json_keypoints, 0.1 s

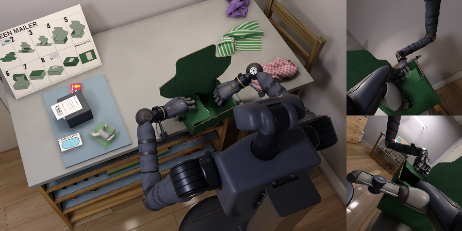R 470 -93 811, -1 34 -94, -12 93 34, 16, tips 122 2 32, 20 37 110, 7 28 99, -7 31 101, -27 40 96. L 444 67 879, 8 -54 -84, -12 83 -54, 52, tips 15 -14 124, 21 -81 125, 3 -82 125, -13 -80 121, -27 -82 109. Base. Camera -342 435 2307, 48 -18 -86, -35 -94 0
{"right": {"points": [471.5, -133.2, 923.6, 472.2, -109.2, 804.6, 468.0, -76.0, 816.7], "thumb": [122.3, 2.0, 31.9], "index": [20.0, 37.0, 110.0], "middle": [6.9, 28.3, 99.0], "ring": [-6.7, 30.6, 100.9], "little": [-26.6, 40.3, 96.3]}, "left": {"points": [434.2, 131.1, 980.1, 439.2, 96.7, 859.7, 448.1, 36.8, 898.7], "thumb": [15.1, -14.5, 124.4], "index": [21.1, -81.3, 125.5], "middle": [3.4, -81.9, 125.3], "ring": [-12.6, -80.4, 121.5], "little": [-27.3, -81.9, 109.1]}, "base": [0.0, 0.0, 0.000]}

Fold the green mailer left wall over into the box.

{"right": {"points": [471.3, -135.6, 907.2, 467.7, -110.7, 788.3, 463.8, -75.4, 801.9], "thumb": [120.2, -1.2, 28.7], "index": [20.0, 37.0, 110.1], "middle": [7.0, 27.8, 98.4], "ring": [-6.4, 30.3, 100.1], "little": [-22.5, 39.3, 95.6]}, "left": {"points": [440.0, 108.6, 980.8, 441.5, 94.9, 856.4, 451.2, 30.0, 884.1], "thumb": [15.2, -14.7, 124.5], "index": [21.1, -79.3, 125.5], "middle": [4.1, -81.3, 125.9], "ring": [-12.6, -80.3, 121.4], "little": [-27.5, -82.6, 109.3]}}
